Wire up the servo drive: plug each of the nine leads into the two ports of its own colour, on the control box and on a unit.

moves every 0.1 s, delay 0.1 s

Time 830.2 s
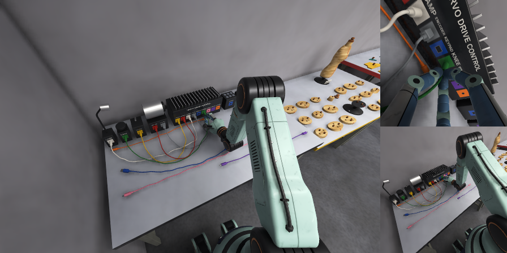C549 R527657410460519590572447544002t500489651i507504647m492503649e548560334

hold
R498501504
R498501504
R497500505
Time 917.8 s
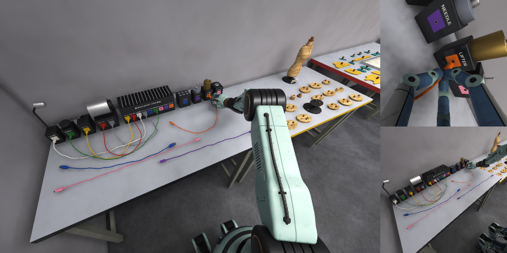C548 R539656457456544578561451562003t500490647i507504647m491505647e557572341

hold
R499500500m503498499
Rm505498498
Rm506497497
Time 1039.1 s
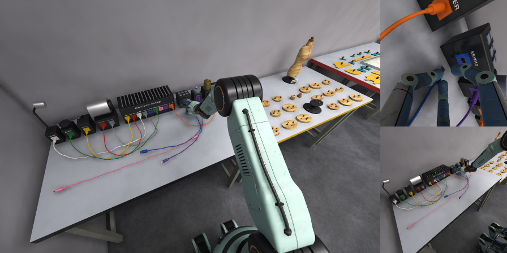C548 R498660437462559571559457568019t500490646i520511647m484509648e532558335

R500506498m502496499
R499505499t500499500m499493500
Rm495490501
Rm489488502
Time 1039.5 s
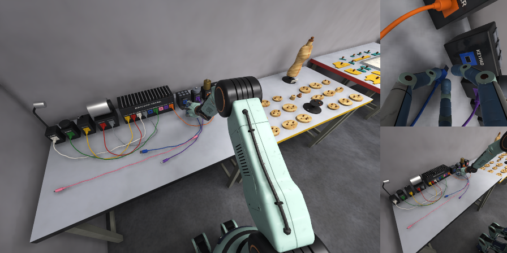C548 R498661437461559571559456568017t500487646i520511647m491510645e532560335

Rm485489503
Rm481492503
Rm477494503
Rm474496504
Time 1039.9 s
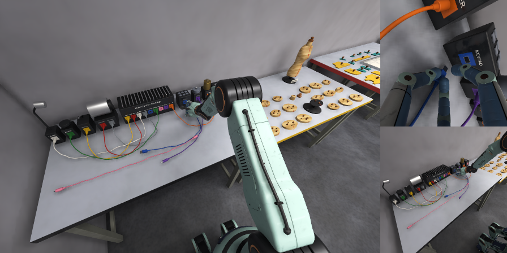C548 R498661437461558571559456568016t500487646i520511647m491506646e532559335

R501504499m473496504
R502502499m472497505
R502501499m473498504
R502502499m476499504
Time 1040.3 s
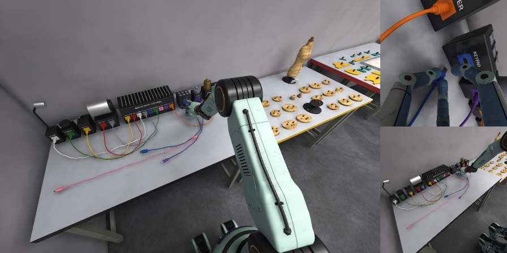C548 R498660437461558571558456568019t500487646i520511647m485506646e533559335

Rm481501504
R501504500m488502504
R501504500499500500500m493504504
Rm498504504
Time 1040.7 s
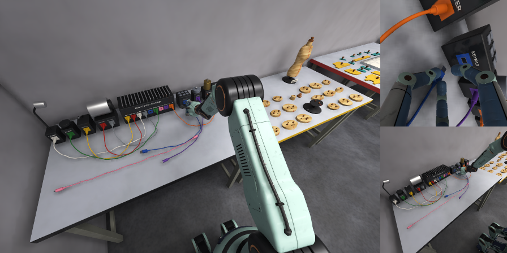C548 R498659436461558571559456568021t500487646i520511647m482506647e533558335

Rm501504503
Rm504503501
Rm504500499
Rm504496496
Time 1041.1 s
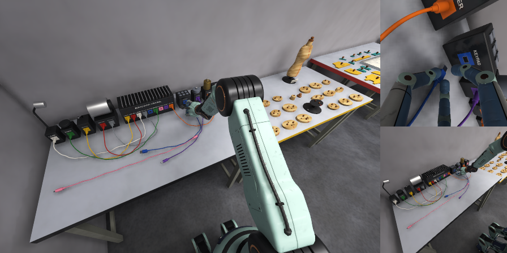C548 R498660436461559571558457569020t500487646i520511647m486511649e533558335

Rm501496497
Rt500494500m494500498
Rm492502500
Rm494503501
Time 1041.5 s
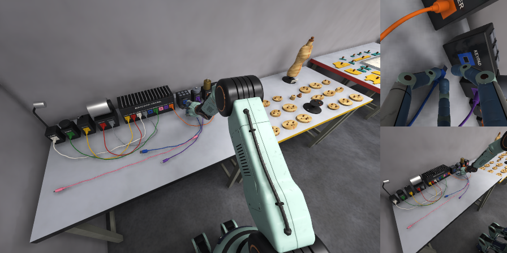C548 R498660436461559571558457569019t500485646i520511647m488508646e533558335

Rm496502501
Rm494502502
Rm493502502
Rm491502502
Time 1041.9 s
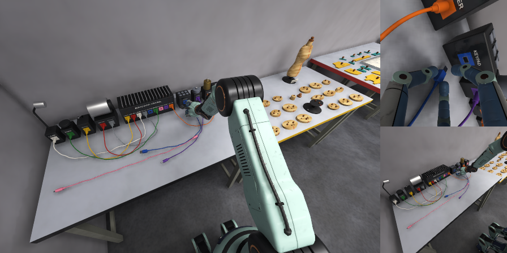C548 R498660436461559571558457569025t500481646i520511647m483511646e533558335

Rm491501502
Rm491499502
Rm493496502
Rm496492501
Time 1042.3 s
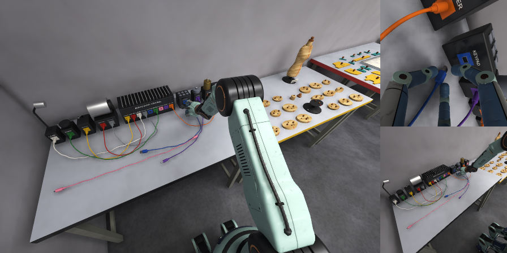C548 R498660436461559571558457569029t500481646i520511647m479514647e533558335

Rm502490500
Rm506498498
Rm506503498
hold
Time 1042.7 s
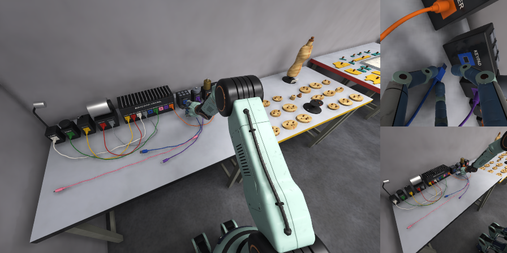C548 R498660436461559571558457569028t500481646i520511647m478506648e533558335

hold
Rm501501500
hold
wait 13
R500500501500499501500
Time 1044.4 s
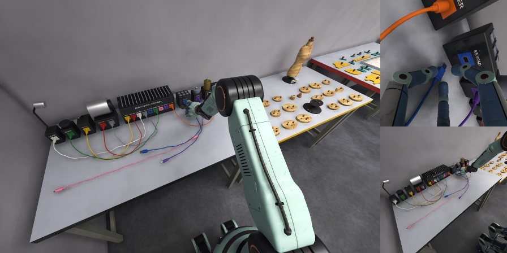C548 R498660436461559571559457569026t500481646i520511647m482510646e533558335

R500501502500498501500
R501501503499496501500
R501500503499494501500
R501499504499493501500
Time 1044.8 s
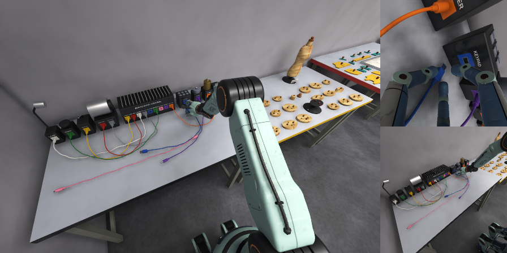C548 R498660437457559568556458572026t500481646i520511647m482510646e534559335

R501500504499492501500
R501501503500492501500
R500502502500494501500
R500504502499497501500
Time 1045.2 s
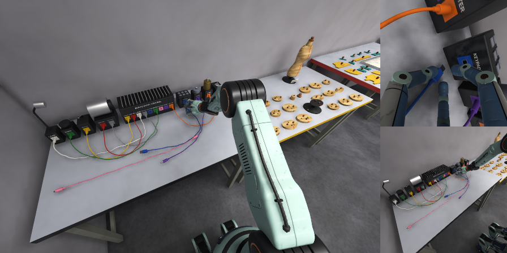C548 R498660438449559563548459578026t500481646i520511647m482510646e537562337

R500505502
R500505500500499500500
R500504500
R500502500
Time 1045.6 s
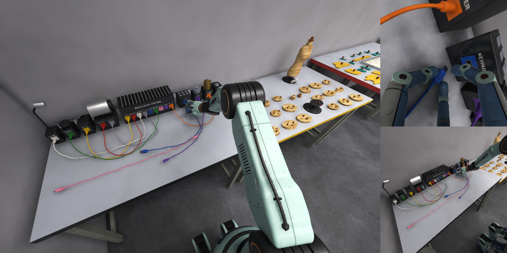C548 R498662439447559561546460579026t500481646i520511647m482510646e538565338

hold
Rm499501500
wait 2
Rt500504500m504497500
hold
Rm504497500
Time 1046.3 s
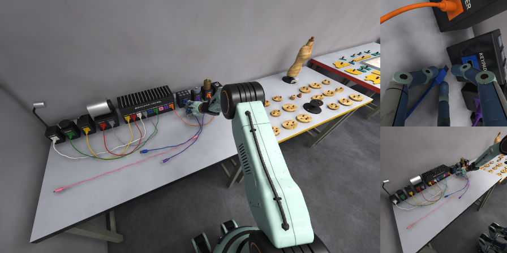C548 R498663439447559561546460579024t500483646i520511647m483510646e538565338

hold
Rm504498500
Rt500502500m505497500
Rt500503500m506496499
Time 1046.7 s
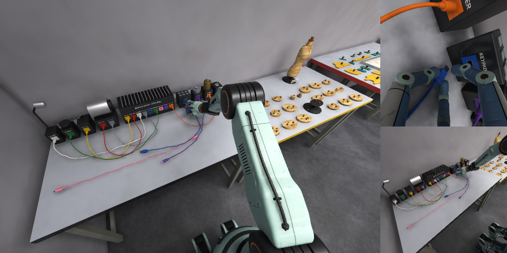C548 R498663439447559561546460579021t500484647i520511647m486509647e538565338

Rm506495498
Rt500504498m505495496
Rt500505497m504494495
hold
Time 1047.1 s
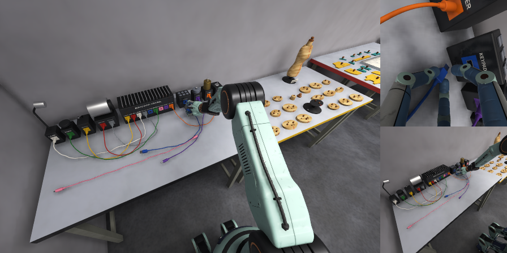C548 R498663439447559561546460579020t500484647i520511647m488508647e538565338

hold
hold
hold
R500498500
R500495500500501500500
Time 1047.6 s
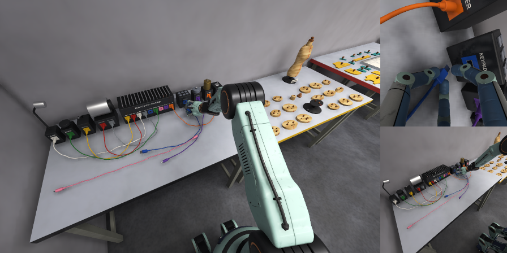C548 R498663439447559561546460579020t500484647i520511647m488508646e538565338

R500493500500502500500
R499491500500505501500
R498490500500508501500
R496490501499510502500
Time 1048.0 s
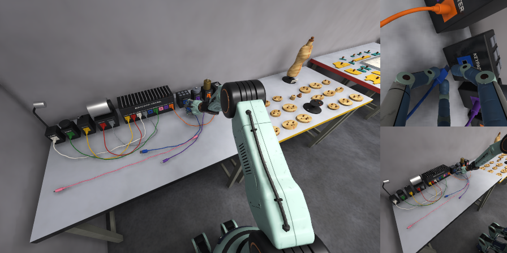C548 R498660439449558563550460577020t500484647i520511647m488508646e537563337

R496491501499510502500
R496492501500510501500
R497492501500511501500
R497491502499510502500
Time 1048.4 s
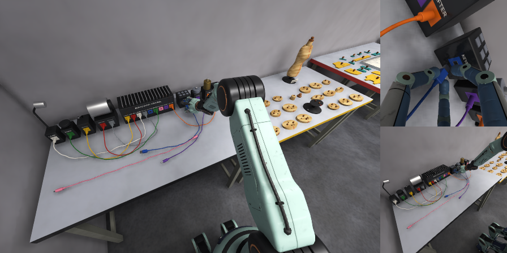C548 R497656439457558570562462569020t500484647i520511647m488508646e534558335

R497492503499509502500
R497496504500507501500
R497498504500504500500
R499499504500502500500
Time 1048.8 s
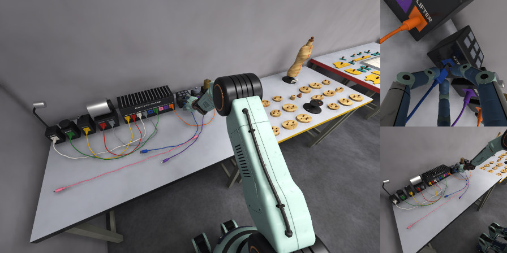C548 R496653441465557574571465561020t500484647i520511647m488508646e530556333

R500500504
hold
hold
R500500500
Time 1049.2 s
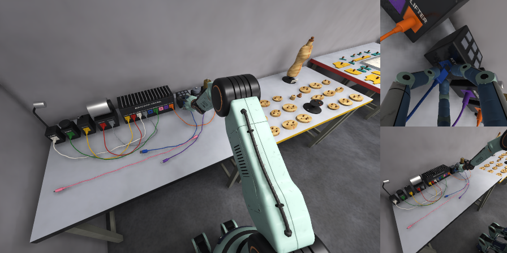C548 R496652442467557575572465559020t500484647i520511647m488508646e530557333

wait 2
R500500500499500501500
R501500501498500502500
R501501501498499502500
R501501501498499502500
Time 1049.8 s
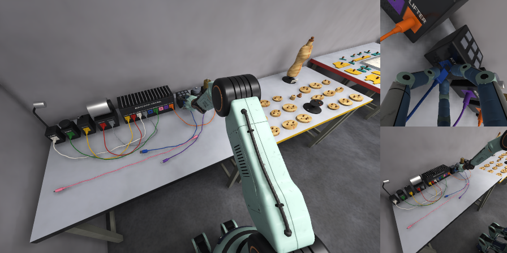C548 R496653442466558574573467560020t500484647i520511647m488508646e530557333

R501500501499499502500
R500500501
hold
hold
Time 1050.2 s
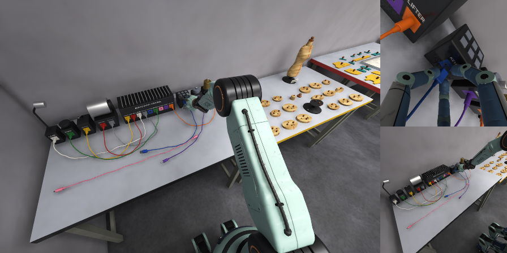C548 R496653443464558573573469561020t500484647i520511647m488508646e531558334

hold
R499500500
hold
R499500500
R499500501
R499501501
hold
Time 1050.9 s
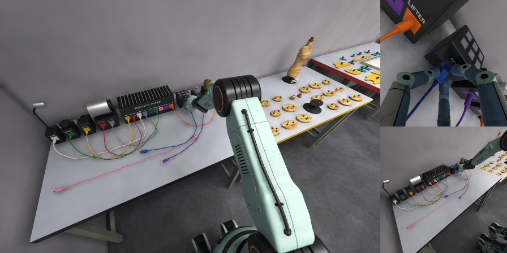C548 R495653443463558573573469561020t500484647i520511647m488508646e531558334

R499500501
R499500501
hold
hold
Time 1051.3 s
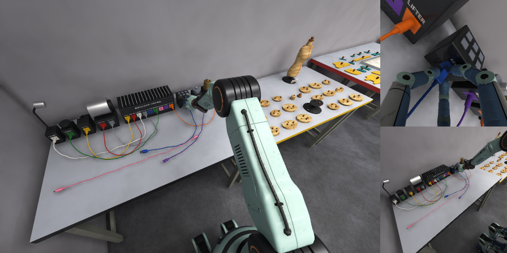C548 R495653443463558573573469561020t500484647i520511647m487508646e531559334

R500500500
R501500500
hold
R501500500
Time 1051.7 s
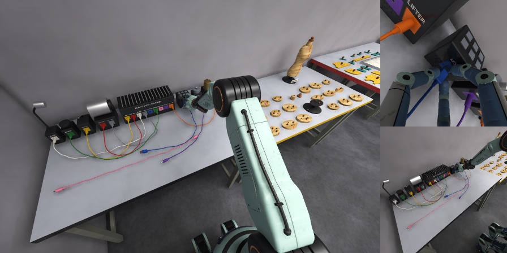C548 R495653443463558573573469561020t500484647i520511647m487508646e531559334

hold
hold
R500501501
hold
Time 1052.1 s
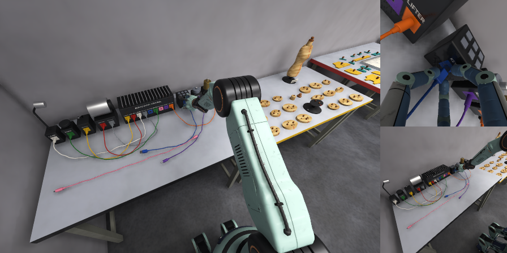C548 R496653443463558573573469561020t500484647i520511647m487508646e531559334

R500500501
hold
R499500501
hold
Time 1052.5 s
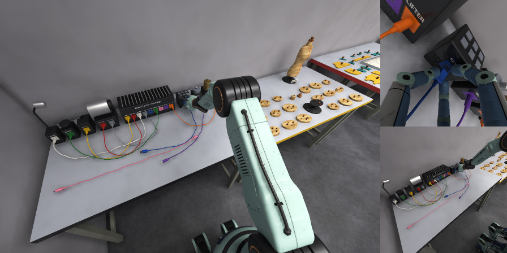C548 R496653444463558573573469561020t500484647i520511647m487508646e531559334

R500500501
hold
hold
Rt500501500i492495499m499500501
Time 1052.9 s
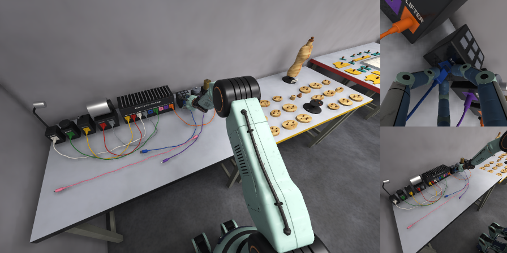C548 R496653444463558573573469561020t500484647i520511647m487508646e531559335

Rm498500502
Rm498499503
Rt500502499
Rt500503499m502497500
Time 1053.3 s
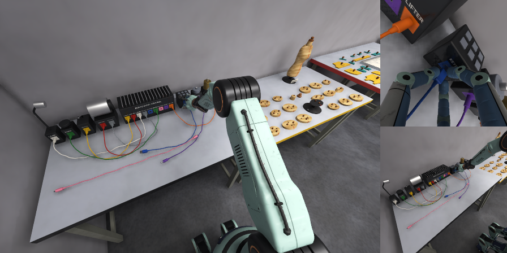C548 R496653444463558573573469561016t500484647i513507646m485509648e531559335

Rm504496497
Rt500503498m505496495
hold
hold
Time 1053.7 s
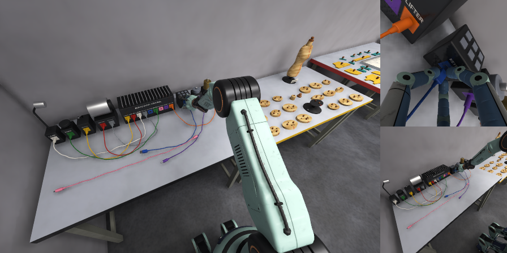C548 R495653444463558573573469561014t500484647i512507646m486508647e531559335

Rt500500501m501499500
hold
Rt500501501m502498500
Rt500502500m503497499
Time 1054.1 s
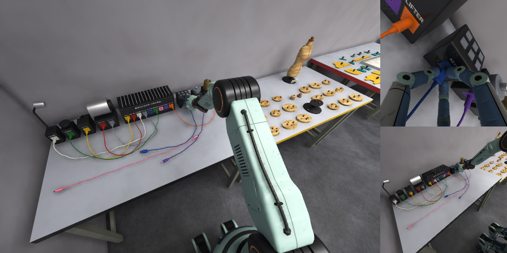C548 R496653444463558573573469561015t500484648i512507646m486509647e531559335

Rt500503499m504496499
Rt500504498m504495498
R500500501
R500501502
R500501502t500500499m500500499
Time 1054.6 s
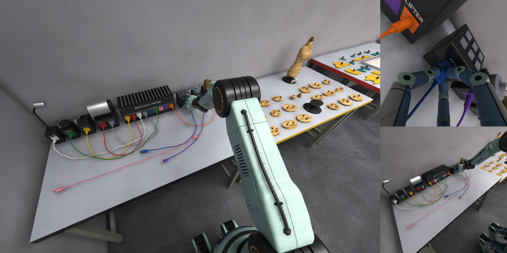C548 R496653444463558573573469561014t500484647i512507646m486508648e531559335

R499501502t500501499m501500498
R499501502t500502498m501500497
R499500502t500503498m502499497
R500500502t500503499m503498498
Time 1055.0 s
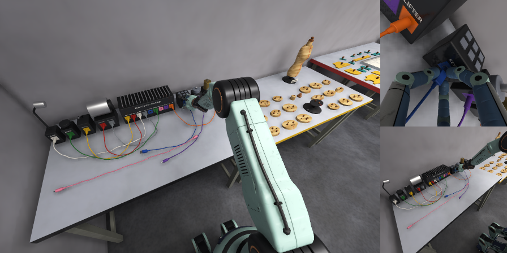C548 R495654445463558573573469561015t500484646i512507646m486509646e531560335

R500500503t500503500m504497500
Rm505496501
R499500502
hold
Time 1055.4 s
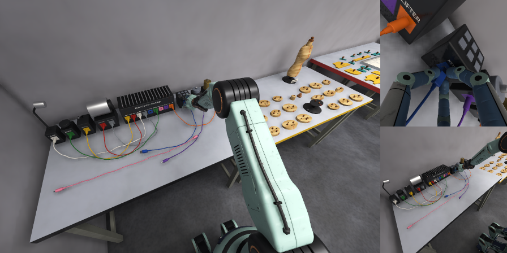C548 R495654445463558573573469561014t500485647i512507646m487508647e531560335

hold
Rt500500499i498499501m499500499
Rm498499498
Rm496499497
Rt500502500m497498497
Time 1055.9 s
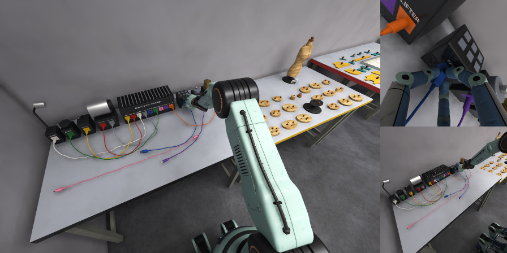C548 R495654446463558573573469561014t500484646i511506647m486508646e531561335

Rt500503500m499498498
Rt500504500m501498500
hold
hold
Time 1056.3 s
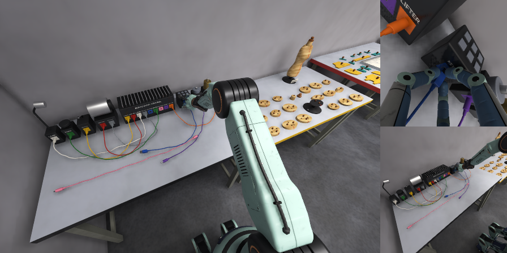C548 R495654446463558573573469561014t500485647i510505647m484508645e531561335

hold
R501500499
R502500498
R503501496
R503501493
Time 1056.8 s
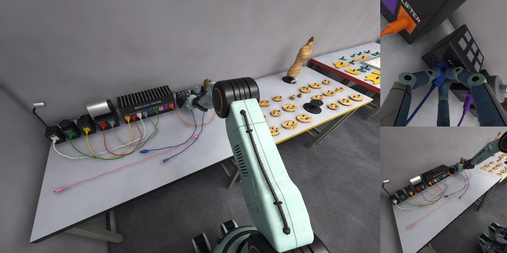C548 R495654445463558573573469561014t500485647i510505647m484508646e531560335

R503504492
R503508492500499499500
R502510494500496498500
R501509496501492497500
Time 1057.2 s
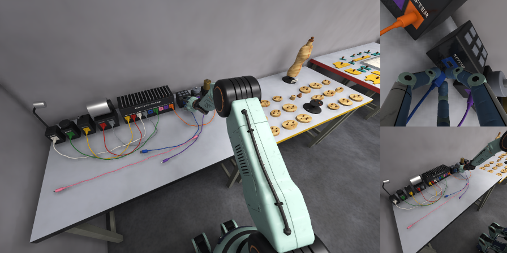C548 R497656442463558572572469562014t500486647i510505647m484508646e532559335

R501508497502490496500
R502508498502491496500
R501507498501494497500
R500507499
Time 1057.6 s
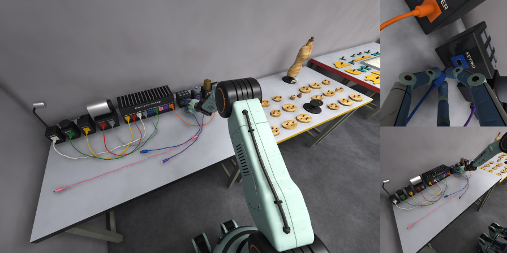C548 R497659440458559569562464569014t500486647i510506647m484508646e533561336

R500506499500499500500
R500504500
hold
R500500500
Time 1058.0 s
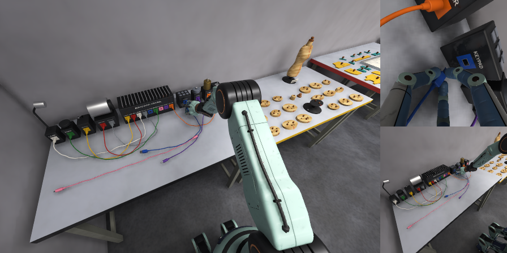C548 R497662440456559568560463571014t500486647i510505647m484508646e534563337

hold
hold
Rt500487500i502501500m497502500
Rt500487498m496503500
Rt500488497m495503500
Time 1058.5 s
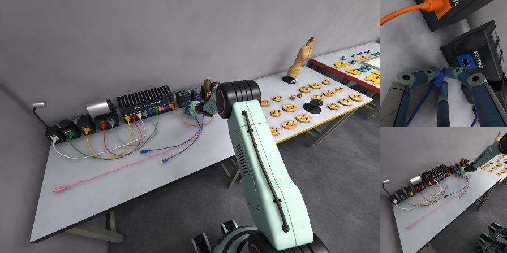C548 R497662440456559568560463571019t500480647i511506647m483509646e534563337

Rt500498499m499501500
Rt500504501
Rt500506502m502499501
hold
